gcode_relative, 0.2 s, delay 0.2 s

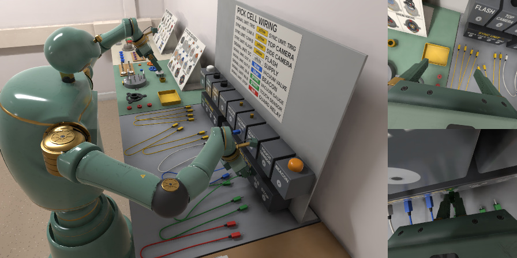R 652 -245 54, 50 0 -87, 0 -100 0, 12. L 455 381 255, 50 0 -87, 0 -100 0, 110. Camera 280 -844 742, 23 78 -58, 96 -29 0

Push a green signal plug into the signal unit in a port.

T1 G91 G1 X0.1 Y0.1 Z0.0 A0.0 B0.0 C0.0 S0.0
T2 G91 G1 X0.0 Y0.1 Z0.0
